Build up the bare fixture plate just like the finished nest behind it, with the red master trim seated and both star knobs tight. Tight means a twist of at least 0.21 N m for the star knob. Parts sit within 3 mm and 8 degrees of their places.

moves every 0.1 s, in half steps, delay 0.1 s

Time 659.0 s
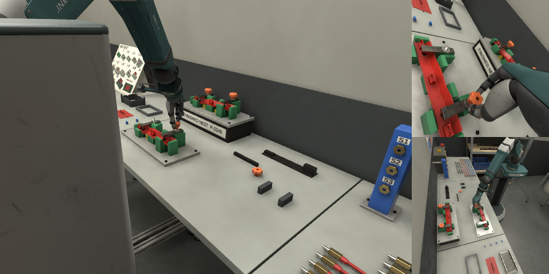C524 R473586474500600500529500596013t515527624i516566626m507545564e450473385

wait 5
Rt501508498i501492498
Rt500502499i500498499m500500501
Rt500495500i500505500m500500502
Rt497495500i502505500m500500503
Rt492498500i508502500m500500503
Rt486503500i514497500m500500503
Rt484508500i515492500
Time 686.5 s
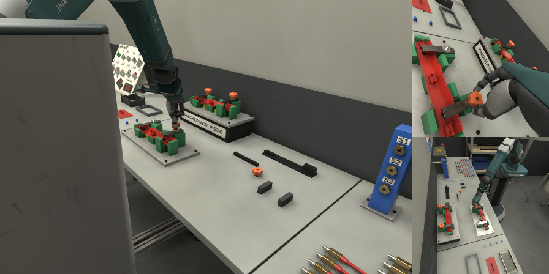C524 R473587474500600500529500596011t510529624i521566625m507543572e450473385

Rt508507498
Rt505498500i498502500
Rt503495500i498505500
Rt501495500i499505500
Rt493497500i505503500
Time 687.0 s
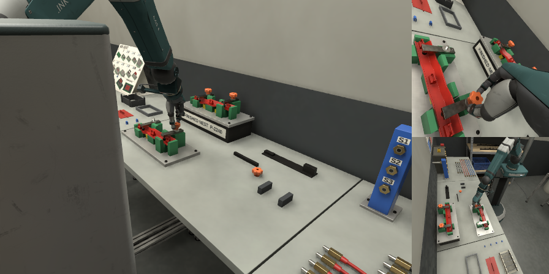C524 R473586474500600500529500596018t517524624i514571625m507543572e450473385

Rt486502500i513499500
Rt482507500i517494500
Rt486509500i514491500
Rt494509500i506491500
Rt502509500i498491499
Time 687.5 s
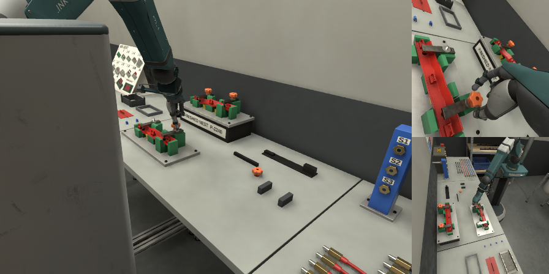C524 R473586474500600500529500596010t498529625i533565625m507543572e450473385

Rt507509499i494491498
Rt508505500
Ri495496499
R500500500t508503499
Rt509503499i494497498
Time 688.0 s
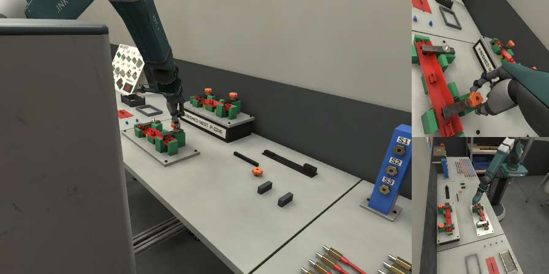C524 R473586474500600500529500596004t501533625i529562625m507543572e450473385

Rt510503499i493497498
Rt512503499i492497498
Rt512505498i492496498
Rt511506498i493494498
Rt509507498
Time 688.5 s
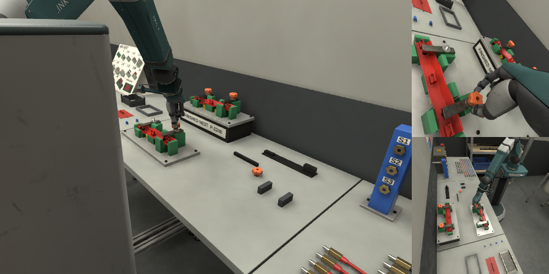C524 R473587474500600500529500596011t511529624i519567625m507543572e450473385

Rt505499500i497501500
Rt503496500i498504500
Rt503495500i499505500
Rt497496500i502504500
Rt489499500i510501500
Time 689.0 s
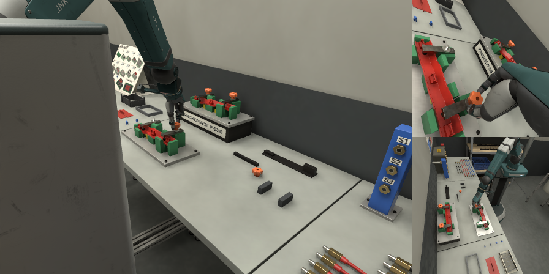C524 R473587474500600500529500596018t517524624i514571625m507543572e450473385

Rt483505500i516495500
Rt483508500i516492500
Rt491509500i509491500
Rt500509499i501491499
Rt506510499i495491498
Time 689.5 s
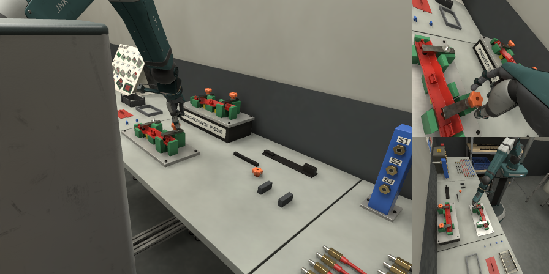C524 R473587474500600500529500596008t498531625i533564625m507543572e450473385

Rt506509499i494492498
R500500500t507505500i496495499
Rt508503500i496496499
Rt509503499i494497498
Rt510503499i493497498
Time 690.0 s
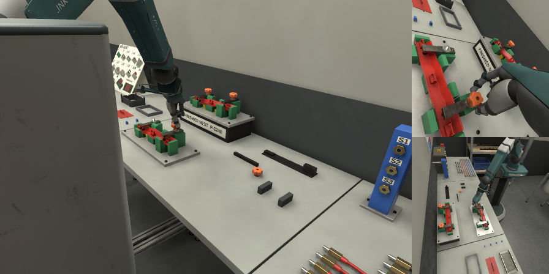C524 R473587474500600500529500596004t502533624i529562625m507543572e450473385

Rt511503498i492497498
Rt511504498i492496498
Rt511505498i492495498
Rt510507498
Ri497493499
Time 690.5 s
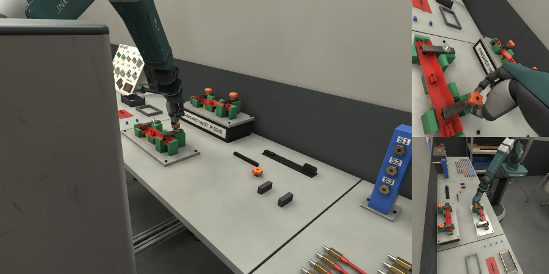C524 R473587474500600500529500596012t513528624i517567625m507543572e450473385

Rt504497500i498503500
Rt502495500i498505500
Rt499495500i500505500
Rt492498500i507502500
Rt485502500i515497500
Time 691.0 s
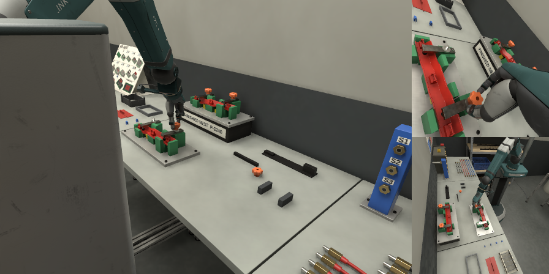C524 R473587474500600500529500596019t516524624i515572625m507543572e450473385

Rt482507500i517493500
Rt487509500i512492500
Rt496509500i504492500
Rt504510500i497491499
Rt507509499i494491498
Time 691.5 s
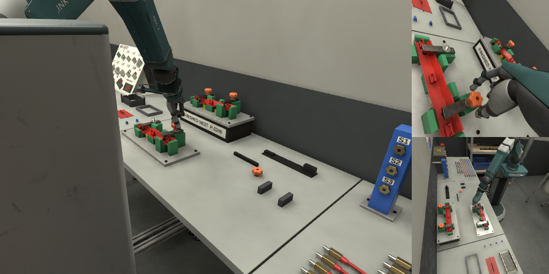C524 R473587474500600500529500596005t498532624i533563625m507543572e450473385

Rt507505500i495494499
Rt507503500i495496499
Rt508503499i495496498
Rt510503499i494497498
Rt511503499i493497498
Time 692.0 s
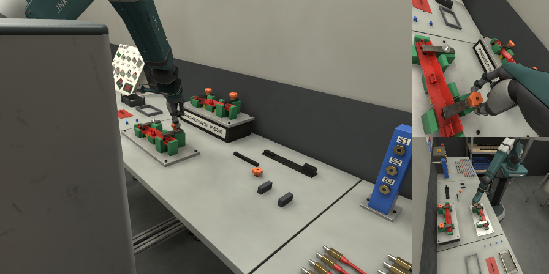C524 R473587474500600500529500596005t502533624i528563625m507543572e450473385

Rt512504498i492496498
Rt511505498i492495498
Rt510506498i493494498
Rt509507498
Rt505499500i497502500
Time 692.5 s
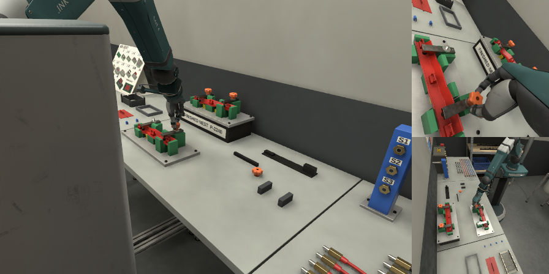C524 R473587474500600500529500596012t514528624i515567625m507543572e450473385

Rt503496500i499505500
Rt501495500i499505500
Rt495496500i504503500
Rt488500500i512499500
Rt483505500i517494500
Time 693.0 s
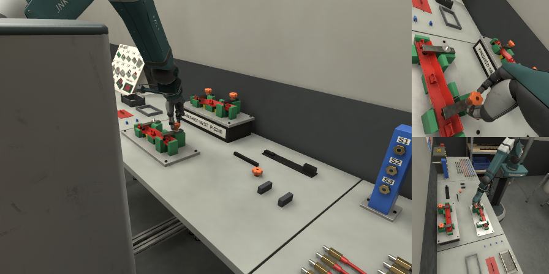C524 R473587474500600500529500596019t514523624i517572625m507543572e450473385

Rt484508500i515492500
Rt492509500i507492500
Rt501510499i499492499
Rt507510499i495491498
Rt508506500i495493499
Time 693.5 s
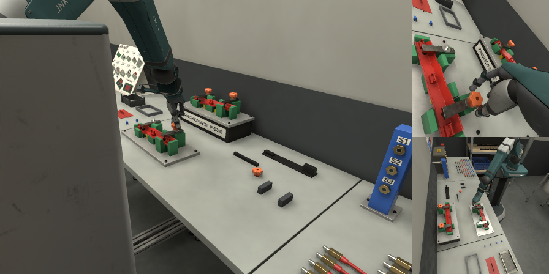C524 R473587474500600500529500596002t500535624i531561625m507543572e450473385

R500500500i496495499
Rt507503500i495496499
Rt509503499i494497498
Rt510503499i493497498
Rt511503498i492497498
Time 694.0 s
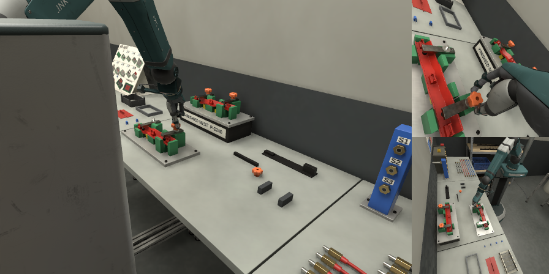C524 R473587474500600500529500596006t503532624i527563625m507543572e450473385

Rt512504498i492496498
Rt511505498i492495498
Rt510507498
Rt506499500i497501500
Rt503497500i498503500
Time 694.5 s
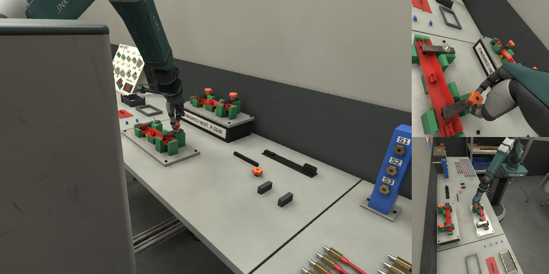C524 R473587474500600500529500596012t515528624i515567625m507543572e450473385

Rt502495500i499505500
Rt498496500i501504500
Rt491498500i509501500
Rt484503500i515496500
Rt482508500i516492500
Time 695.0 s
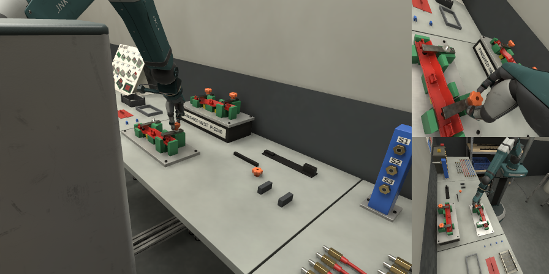C524 R473587474500600500529500596019t512523624i520572625m507543572e450473385

Rt488509500i510492500
Rt498510499i503492499
Rt505510499i496491498
Rt507509499i494491498
Rt507504500i495495499
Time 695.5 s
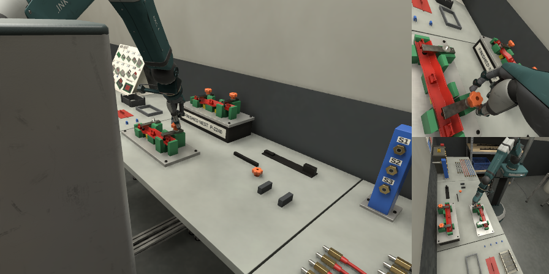C524 R473587474500600500529500596002t499535624i531561625m507543572e450473385

Rt508503500
Rt509502500i495497499
Rt510502499i494497498
Rt511503499i492497498
Rt512504498i492496498
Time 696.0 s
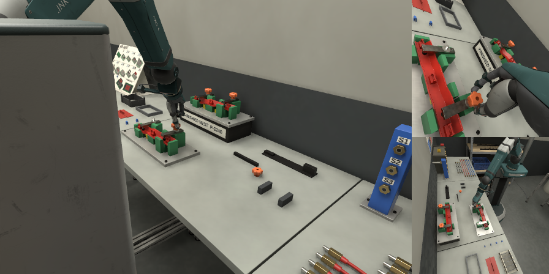C524 R473587474500600500529500596007t504531624i526564625m507543572e450473385

Rt511505498i492495498
Rt511506498i494494498
hold
Rt504498500i497502500
Rt503495500i499505500
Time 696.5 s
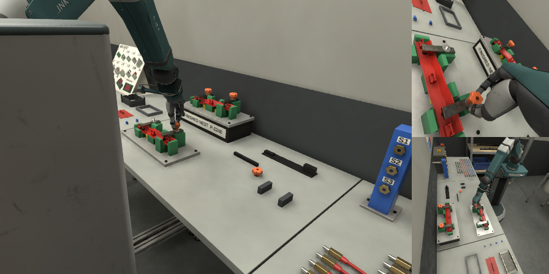C524 R473587474500600500529500596012t516528624i515567625m507543572e450473385

Rt501495500
Rt494497500i506503500
Rt486501500i513499500
Rt482506500i517494500
Rt486509500i513492500
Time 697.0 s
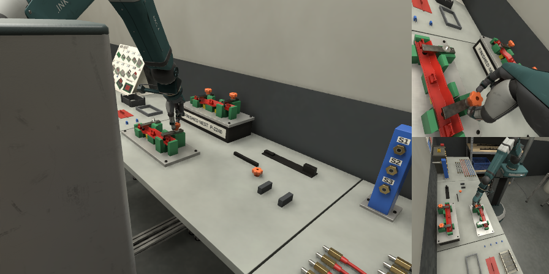C524 R473587474500600500529500596018t508524624i524571625m507543572e450473385

Rt494509500i505492500
Rt502510499i498491499
Rt507510499i495491498
Rt507506500i495494499
R500500500t507504500
